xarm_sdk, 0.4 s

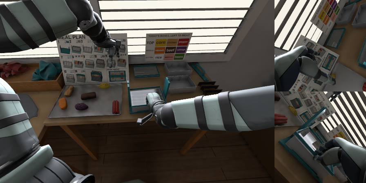R 475 98 67, 33 17 -93, 81 46 37, 0, tips 13 31 104, 20 43 105, 6 43 104, -9 36 47. L 540 299 230, -1 0 -100, -100 -10 1, 56, tips 12 8 104, 12 -86 105, 5 -37 62, -8 -34 55. Base. Head 21 46. Camera 129 31 515, 65 25 -72, 35 -94 0
right.set_servo_cartesian([474.6, 98.0, 67.2, 158.1, 0.9, 119.1])
right.set_gripper_position(0)
right.move_thumb(13.0, 31.4, 104.3)
right.move_index(19.7, 42.9, 104.9)
right.move_middle(6.2, 43.2, 103.7)
right.move_ring(-9.1, 35.9, 47.0)
left.set_servo_cartesian([540.3, 298.7, 230.5, 179.6, 0.3, -84.4])
left.set_gripper_position(592)
left.move_thumb(12.3, 7.5, 104.1)
left.move_index(12.4, -85.8, 104.9)
left.move_middle(5.3, -36.6, 61.9)
left.move_ring(-8.2, -33.7, 55.1)
base.move(0.0, 0.0, 0.0)
head.move(20.7, 45.8)

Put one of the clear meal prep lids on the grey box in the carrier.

right.set_servo_cartesian([475.8, 95.8, 66.4, 158.1, 0.9, 118.9])
right.move_thumb(13.6, 37.4, 102.3)
right.move_index(19.2, 39.9, 103.4)
right.move_middle(5.2, 39.2, 101.2)
right.move_ring(-9.1, 36.0, 47.0)
left.set_servo_cartesian([540.3, 298.6, 230.5, 179.6, 0.3, -84.4])
left.set_gripper_position(591)
left.move_thumb(12.4, 7.4, 104.1)
left.move_index(12.3, -85.7, 104.5)
left.move_middle(5.3, -36.6, 62.0)
left.move_ring(-8.3, -33.9, 54.8)
base.move(0.2, -0.1, 0.0)
